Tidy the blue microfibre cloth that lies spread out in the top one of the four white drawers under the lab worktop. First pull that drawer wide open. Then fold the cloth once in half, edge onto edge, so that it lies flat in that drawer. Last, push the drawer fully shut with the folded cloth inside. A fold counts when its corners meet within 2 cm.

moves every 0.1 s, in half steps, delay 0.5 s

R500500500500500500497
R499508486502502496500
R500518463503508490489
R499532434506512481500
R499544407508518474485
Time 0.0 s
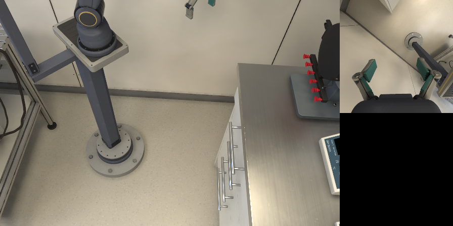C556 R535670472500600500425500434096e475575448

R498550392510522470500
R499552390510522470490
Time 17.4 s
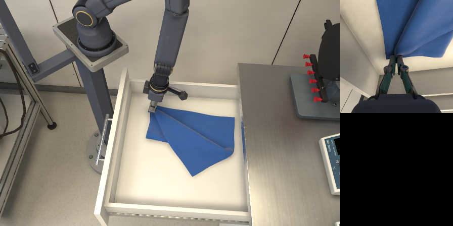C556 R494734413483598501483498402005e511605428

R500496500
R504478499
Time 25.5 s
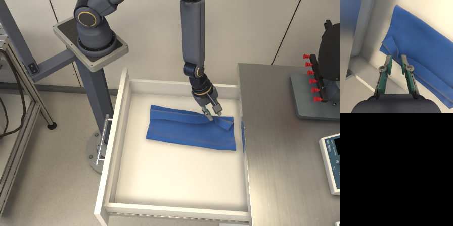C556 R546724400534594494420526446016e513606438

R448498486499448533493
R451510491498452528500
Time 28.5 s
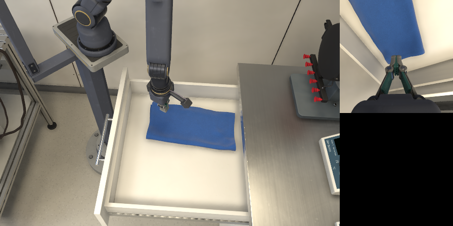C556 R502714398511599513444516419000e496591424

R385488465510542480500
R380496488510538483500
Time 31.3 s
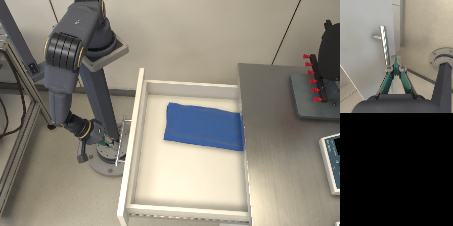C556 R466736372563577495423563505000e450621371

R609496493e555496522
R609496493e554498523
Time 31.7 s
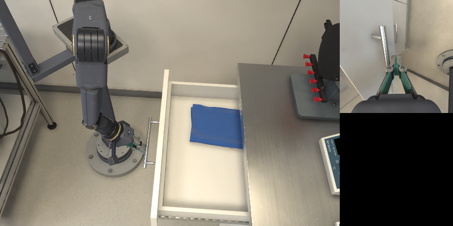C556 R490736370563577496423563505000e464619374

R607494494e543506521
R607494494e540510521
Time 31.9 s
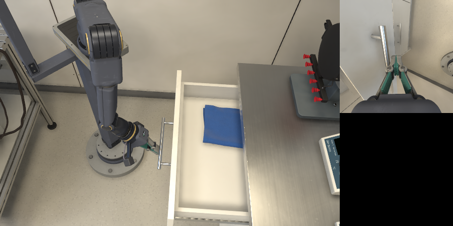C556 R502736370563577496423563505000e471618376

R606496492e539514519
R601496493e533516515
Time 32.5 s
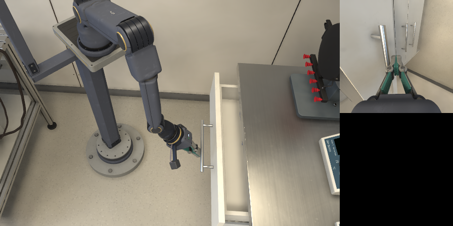C556 R537737368563577496423563505000e487620383

R528500497
R513500498
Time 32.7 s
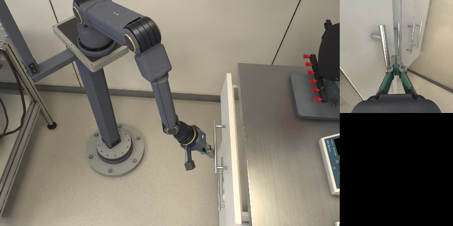C556 R548737367563577496423563505000e491622385

hold
hold
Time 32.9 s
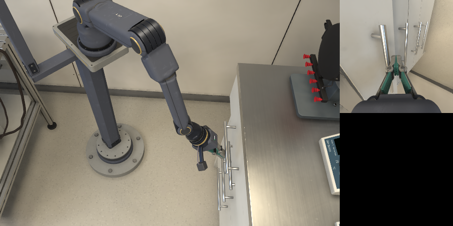C556 R556736367564577496423564505000e494624386

hold
hold
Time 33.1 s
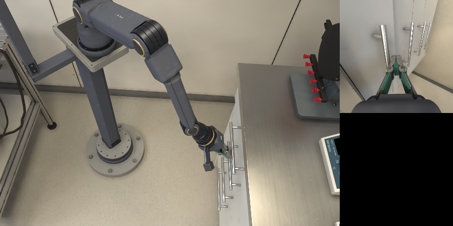C556 R560736366564577496423564505000e495625387

hold
hold
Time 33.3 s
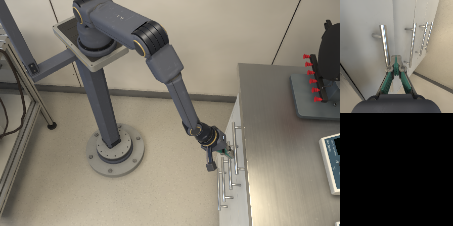C556 R562736366564577496423564505000e496626387

hold
R502502499
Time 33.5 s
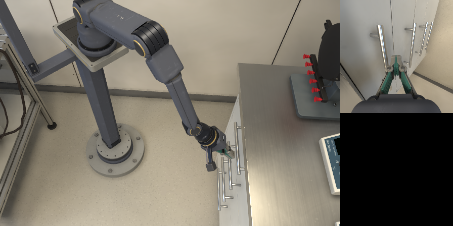C556 R562736366564577496423564505000e496626387

R507502500
R510500500
R510500500
R512500499
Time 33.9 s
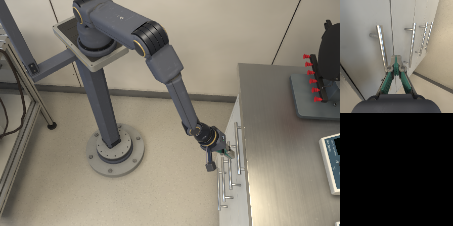C556 R561736366564577496423564505000e496626387

R512500499
R510500500
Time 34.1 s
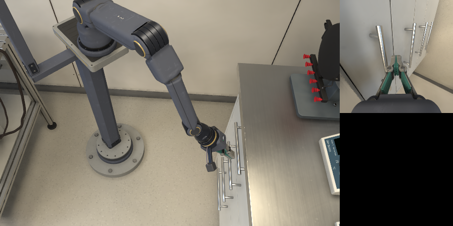C556 R562736366564577496423564505000e496626387

R512498499
R517498500
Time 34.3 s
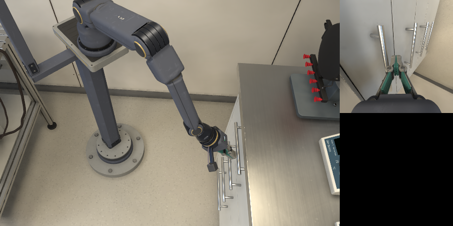C556 R563736366564577496423564505000e496627387

R500500500500500500500
R498496501
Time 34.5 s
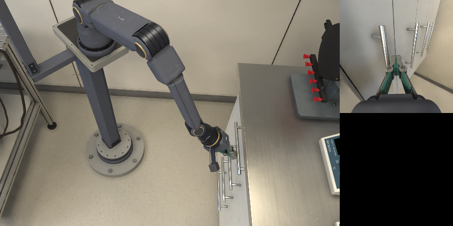C556 R564736366564577496423564505000e496627387

hold
hold
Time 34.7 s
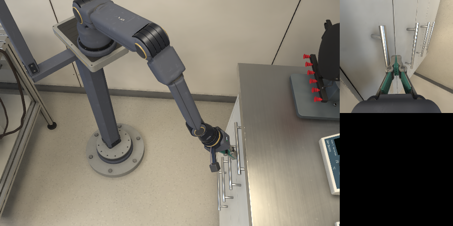C556 R564737366564577496423564505000e496628386

hold
hold
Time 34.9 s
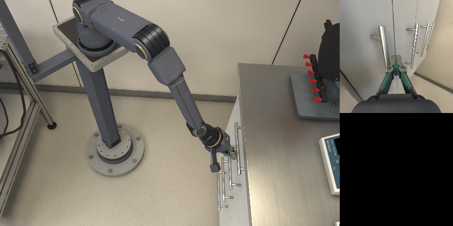C556 R565737366563577496423563505000e496628386

R480492500500500497510
R457484502500500497524
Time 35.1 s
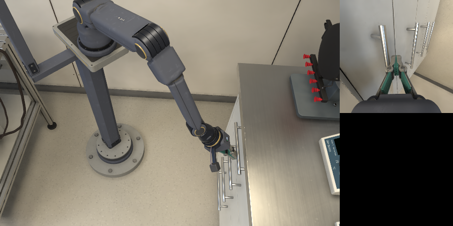C556 R564737366563577496423563505000e496628386

R436474504
R428464506500500500540
R428454506500500500540
R435450505501498502540
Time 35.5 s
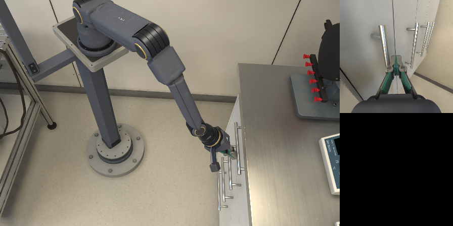C556 R564737366563577496423563505000e496628386

R448460503501498502540
R466474505500500500539
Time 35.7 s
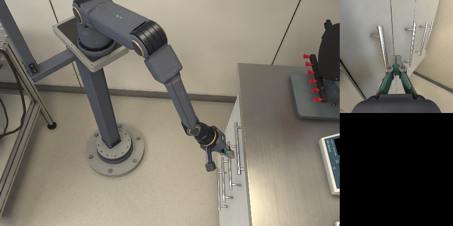C556 R560735366564576496424564505000e494624386

R484488502
hold
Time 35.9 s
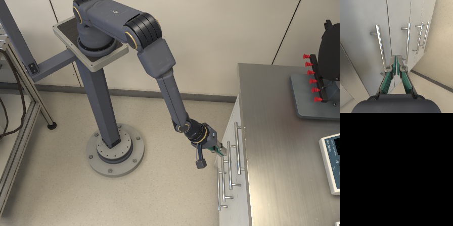C556 R552731367564576495424565505005e491618386

Re504500502
hold
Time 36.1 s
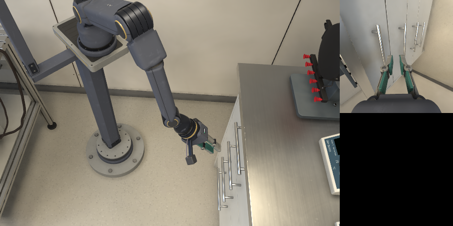C556 R544725367564577496424564505021e486612387

hold
hold
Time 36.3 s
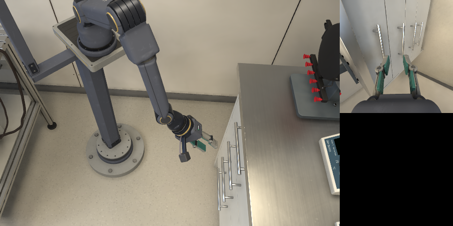C556 R540722368564576495424564505039e483608388

hold
R501500502
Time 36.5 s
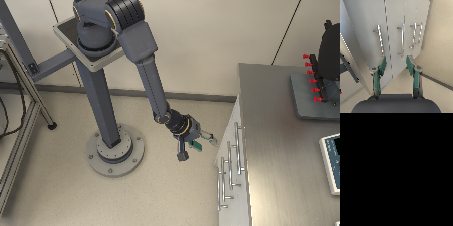C556 R540721367564576495424564505057e482608388

R501498502
hold
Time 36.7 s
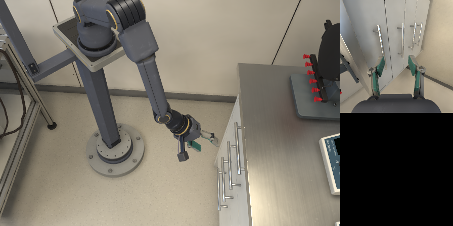C556 R540721367564577495424564505060e483608388

hold
hold
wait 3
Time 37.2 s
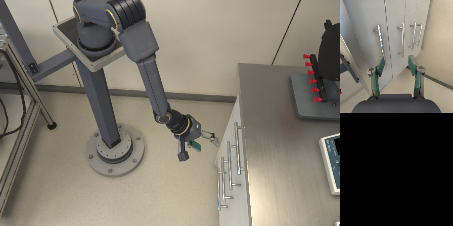C556 R540721367564577496424564505060e483608388

hold
hold
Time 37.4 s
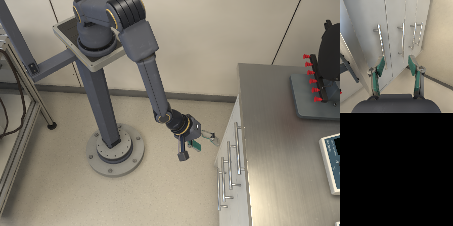C556 R540721368564577496424564505060e483608388

hold
hold
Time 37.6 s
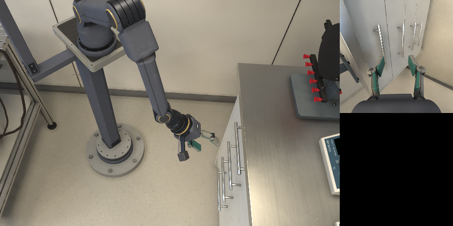C556 R540721368564577496424564505060e483608388

hold
hold
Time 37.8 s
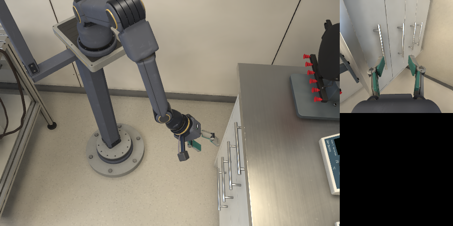C556 R540721368564577496424564505060e483608388

hold
hold
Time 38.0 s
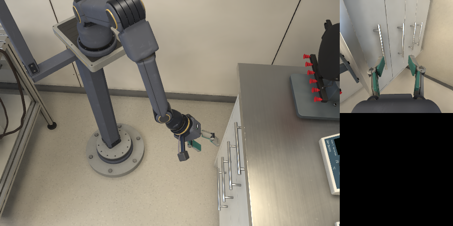C556 R540721368564577496424564505060e483608388

done
